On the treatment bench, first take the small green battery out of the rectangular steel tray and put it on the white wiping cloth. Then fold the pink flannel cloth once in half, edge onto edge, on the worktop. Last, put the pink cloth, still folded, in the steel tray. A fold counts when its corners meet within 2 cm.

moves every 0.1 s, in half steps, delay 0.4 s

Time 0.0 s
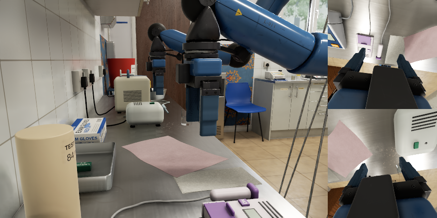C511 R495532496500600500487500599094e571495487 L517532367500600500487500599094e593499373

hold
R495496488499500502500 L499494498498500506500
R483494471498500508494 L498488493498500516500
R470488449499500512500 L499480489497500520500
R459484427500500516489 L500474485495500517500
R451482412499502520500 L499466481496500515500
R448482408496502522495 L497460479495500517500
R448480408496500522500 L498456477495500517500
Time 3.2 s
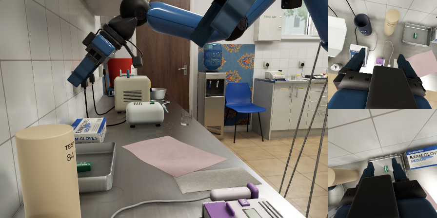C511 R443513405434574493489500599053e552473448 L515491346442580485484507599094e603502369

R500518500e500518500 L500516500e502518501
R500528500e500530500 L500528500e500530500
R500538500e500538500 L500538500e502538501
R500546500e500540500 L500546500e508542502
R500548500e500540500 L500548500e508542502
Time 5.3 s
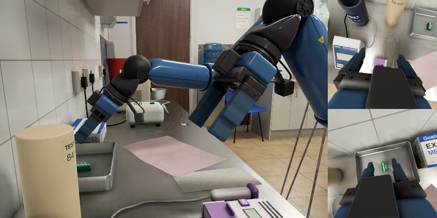C511 R444551405434574493489500599053e553509448 L516529346442580485484507599094e604539369

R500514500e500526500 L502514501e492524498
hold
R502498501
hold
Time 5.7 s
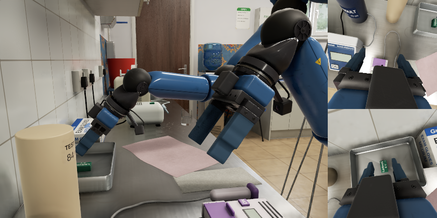C511 R443558405434574493489500599053e552518448 L516537346442580485484507599094e603547369

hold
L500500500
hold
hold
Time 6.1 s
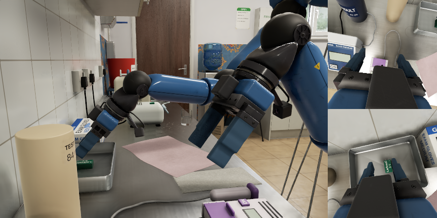C511 R444559405434574493489500599053e552519448 L516537346442580485484507599094e603548369

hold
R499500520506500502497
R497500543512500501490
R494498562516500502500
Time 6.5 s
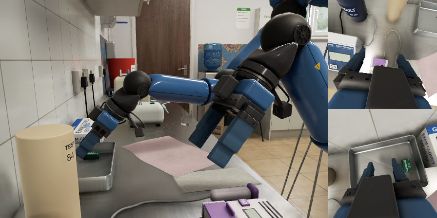C511 R444559405434574493489500599053e553519448 L516537346442580485484507599094e603548369

R493498575518500503489
R495510565516500502500
R496518545512500501500
R497524526508500502500
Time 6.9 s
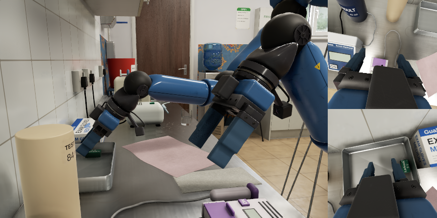C511 R443559414433574499489492599043e553521451 L516537346442580485484507599094e603548369

R499524512
R500520508
R499512510
hold
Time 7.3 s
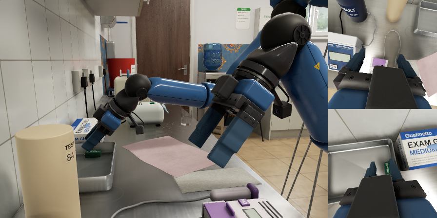C511 R442562424432573505489483598040e554524455 L516537346442580485484507599094e603548369

hold
R500500500
hold
R500500500
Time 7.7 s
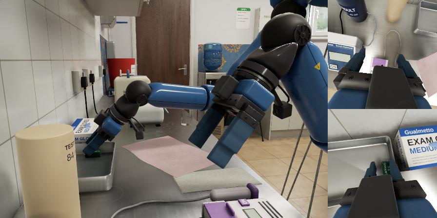C511 R442565426431573505489482598040e555525456 L516537346442580485484507599094e603548369

R500504500
R500508500
R500510500
R500510500
R502512501
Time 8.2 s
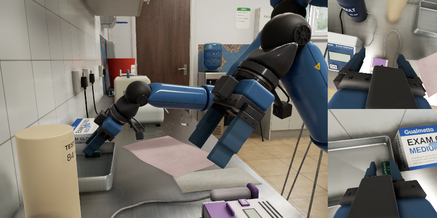C511 R441566426431573505489482598040e555525456 L516537346442580485484507599094e603548369

R502516501
hold
R500502500
hold
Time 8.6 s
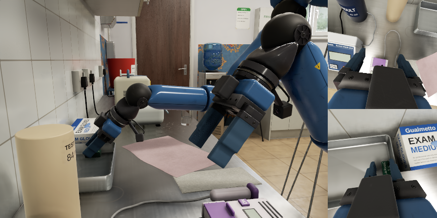C511 R441567426431572506489482598040e555525456 L516537346442580485484507599094e603548369

hold
hold
hold
hold
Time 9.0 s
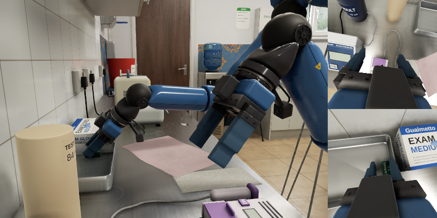C511 R441567426431572506489482598040e555525456 L516537346442580485484507599094e603548369

R501502502
R501500504
R503502505
R503506505
R501510502
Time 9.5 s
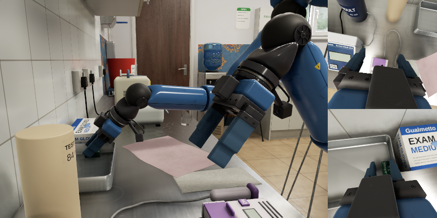C511 R441567426431572506489482598040e555525456 L516537346442580485484507599094e603548369

R501514502
R501518502
R498502501500500500500
R499502502499500498500
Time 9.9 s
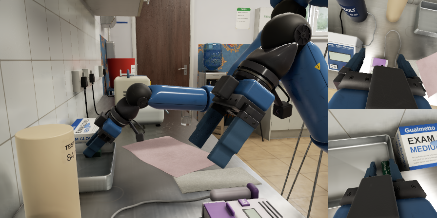C511 R442567427431572505489482598040e555525456 L516537346442580485484507599094e603548369

hold
hold
hold
hold
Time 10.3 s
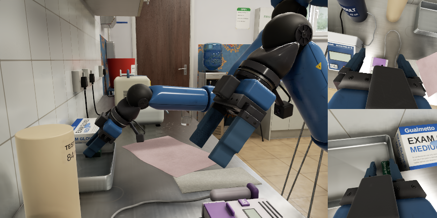C511 R441567427430572506489482598040e555525456 L516537346442580485484507599094e603548369

R502504501501500498500
R503504497
R502504492
R504504486
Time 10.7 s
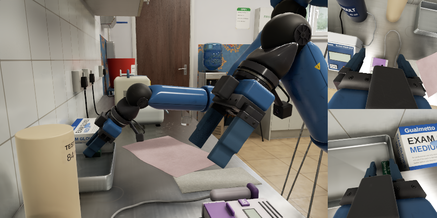C511 R441567427431572505489483598040e555525456 L516537346442580485484507599094e603548369

R503504480
R503504480
R502504484
R501504488
R502498492
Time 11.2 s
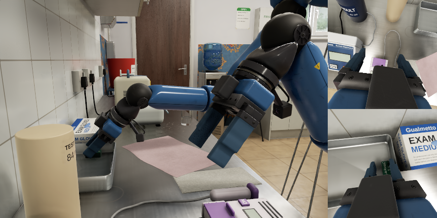C511 R442567425431572506489482598040e555524455 L516537346442580485484507599094e603548369

R501494496
hold
R498494499
hold
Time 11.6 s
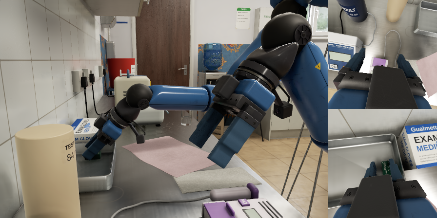C511 R442567422431572506489482598040e555524454 L516537346442580485484507599094e603548369

hold
hold
hold
R501498502496502499500
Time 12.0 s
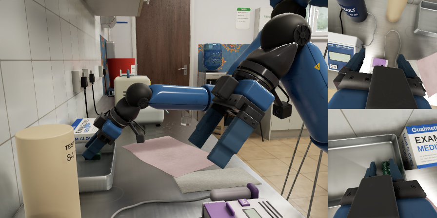C511 R442566422432573505489482598040e554524454 L516537346442580485484507599094e603548369

R501496504490502497503
R500496506488502499500
R502496509488504499500
R502496509486504498500
R502498509486502498500
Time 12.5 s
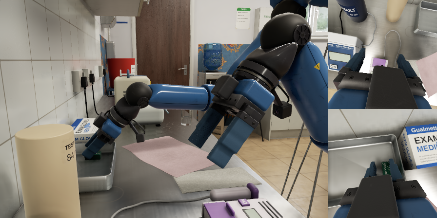C511 R442566422432573504490485598040e555524454 L515537346442580485484507599094e603548369

R500504506488502499500
R501512504492502498500
R501518504
R500520500
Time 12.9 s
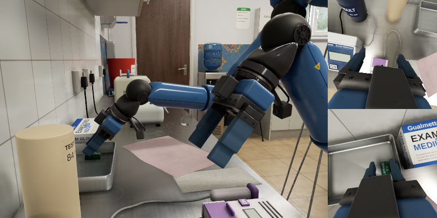C511 R443565424433574498492495600043e555526457 L516537346442580485484507599094e603548369

R500514500
hold
R502500501
R502500501500500500495
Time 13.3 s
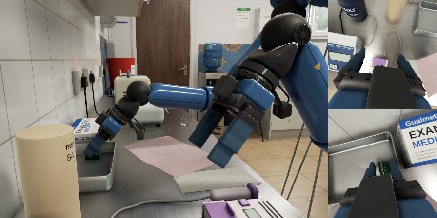C511 R443568425434575495493500600043e555526458 L516537346442580485484507599094e603548369

hold
R500498500500500500495
hold
hold
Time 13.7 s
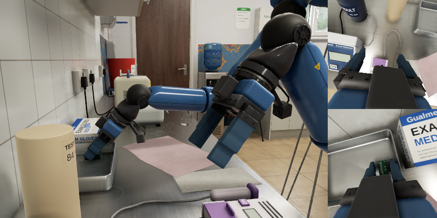C511 R443569425434575495493500600043e556527458 L516537346442580485484507599094e603548369

R500500500500500500495
hold
R500500500500500500495
R500498500500500500495
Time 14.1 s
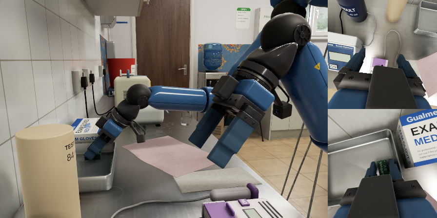C511 R443569425434575496493500600038e555526458 L516537346442580485484507599094e603548369

hold
R500500500499500502495
hold
R502500501500500500495
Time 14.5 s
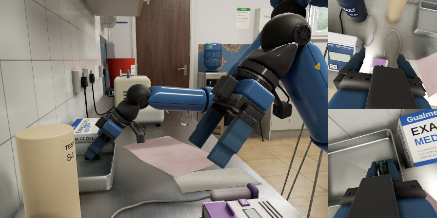C511 R443569425434575496493500600028e555526458 L516537346442580485484507599094e603548369

hold
R500500500500500500495
hold
R500500500500500500504
hold
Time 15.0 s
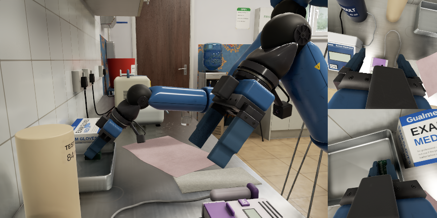C511 R443569425433574495493500600025e556527458 L516537346442580485484507599094e603548369

hold
R500480500
R500458500
R507436498
R519424492500498500500
R548446482500494500500
R579476469500492500500
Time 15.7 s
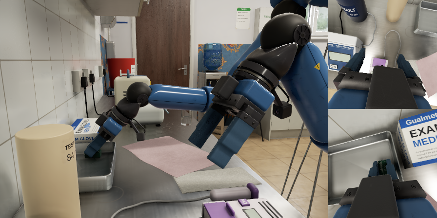C511 R443565425433574495493500600025e556527458 L515537346442580485484507599094e603548369

R593494462500490500500
R597500463500490500500
R597502463500490500500
R597502462501488498500
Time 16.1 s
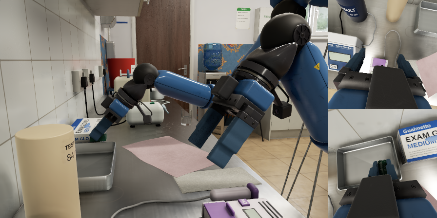C511 R453554421433574492489500599025e562531458 L515537346442580485484507599094e603548369

R595504461501488498500
R595504461500490500500
R597502462500490500500
R597502462500490500500
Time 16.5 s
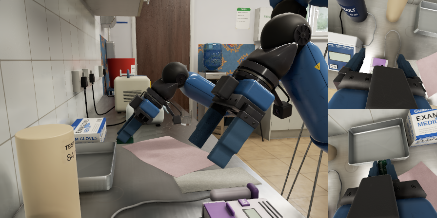C511 R474553413434574487481500598025e576540459 L516537346442580485484507599094e603548369

R597504463500490500500
R597504462500488500500
R597502462501488498500
R595506463501490498500
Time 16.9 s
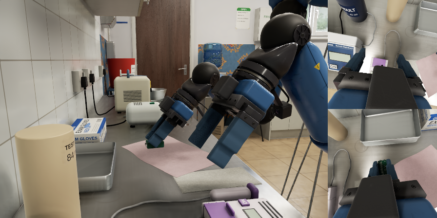C511 R496554404435574482473500596025e588546461 L516537346442580485484507599094e603548369

R588524465500492500500
R579542469500494500500
R560552477500496500500
R541556486
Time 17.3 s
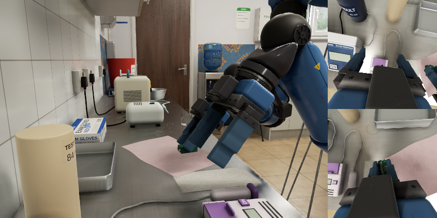C511 R517555396437575477465500594025e599549464 L516537346442580485484507599094e603548369

R520546493
R507530496498500499518
R502514499
hold
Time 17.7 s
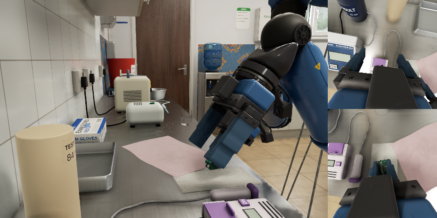C511 R531566391438574475463500593025e606551469 L516537346442580485484507599094e603548369

hold
hold
R500500500
hold
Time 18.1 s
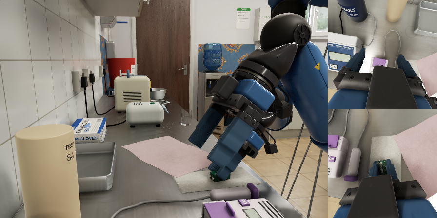C511 R532570390438574475463501593033e607551471 L516537346442580485484507599094e603548369

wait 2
R500494500 L500494500
R500482500e500484500 L500482500e500484500
R500468500e500466500 L500468500e502466501
R502456501e500458500 L502456501e498458499
R502452501e499460498 L502450501e494458498
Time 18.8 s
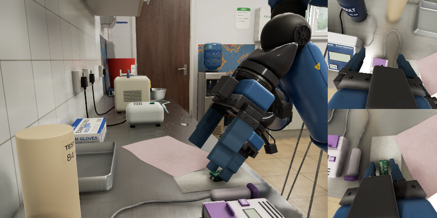C511 R532569390438574475463501593043e607551470 L516537346442580485484507599094e603548369

R500454500e499460498 L500454500e494458498
R500458500e498460499 L500458500e498460499
R500460500e500460500 L500462500e500460500
R500464500e500460500 L500464500e504460501
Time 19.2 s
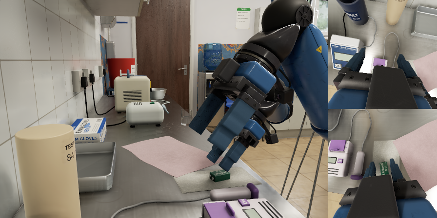C511 R532560390438574475463501593043e607543470 L516527346442580485484507599094e602540369

R500474500e503460505 L500472500e512464503
hold
R501498502
hold
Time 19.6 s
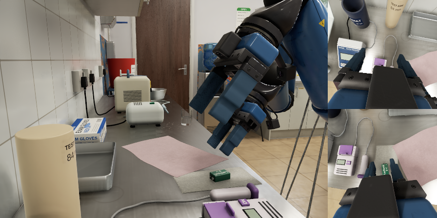C511 R532551390438574475463501593043e606534470 L516519346442580485484507599094e602531369

hold
hold
R493500513503498495503 L500502506498506499500
R483504526507496489510 L499506512495514497500
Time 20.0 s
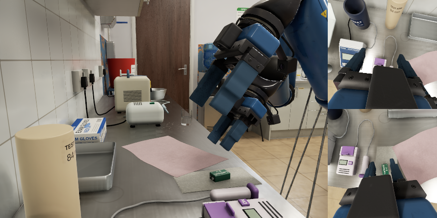C511 R532550391438574475463500593043e607531471 L516517346442580485484507599094e603528369

R474508543508494484500 L495512517491520494500
R467510555512492478518 L494516523489526493497
R460510564515492473500 L495518526487530493500
R459512568516492471512 L495520528487530493495
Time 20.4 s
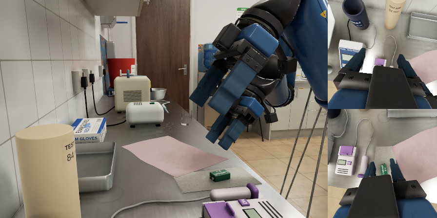C511 R530550393441577476461500592043e606531471 L515518347442580487490509599094e603528369

R459512568515492473500 L495520528487532493500
R461510568515492473508 L495518526487532493500
R461510570515492473500 L495518526488530491500
R459510570515492473508 L495520528488530491500
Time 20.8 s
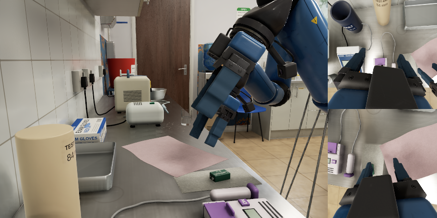C511 R522553407459589481455498589069e600530469 L514522352444583491512518598089e604528370

R459510570516492471500 L495520528487532493500
R461510570515492473505 L495520526487532493496
R465516561514494477500 L495518526487532493500
R473524547511494480500 L495518526488532491495
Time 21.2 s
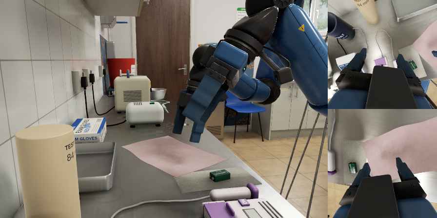C511 R512555422480597490449499586085e588527467 L513527358449586496536526589089e603528371

R487528527507496489500 L497520526488530491500
R496528509 L497520526487530493500
R500516500 L497518526487532493500
R502504499 L498518524487532493497
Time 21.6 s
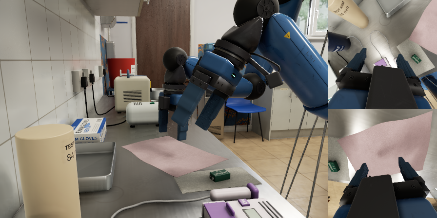C511 R505560436499600499444500583090e576522466 L512531364454589500559531574084e602528372

L496518524487532493500
L495518526488530491500
L495520526488530491500
L495520526487532493500
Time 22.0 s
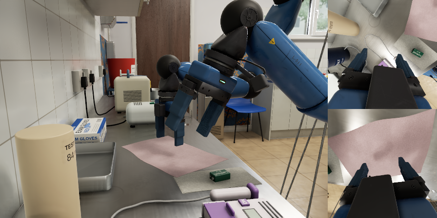C511 R504563437500600500443500582090e576522467 L511536370460591502577533554081e600528374

L496516522489530493500
R500498500 L497514520491526494497
L498512514493518496500
L499508510495512497500
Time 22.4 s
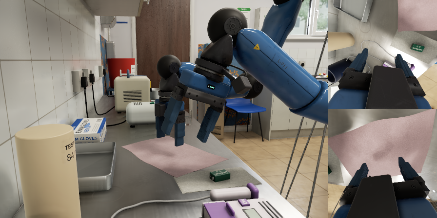C511 R504564437500600500443500582090e576522467 L510540376466594502590532530081e598527375

L500504506
L499500502500502500500
hold
hold
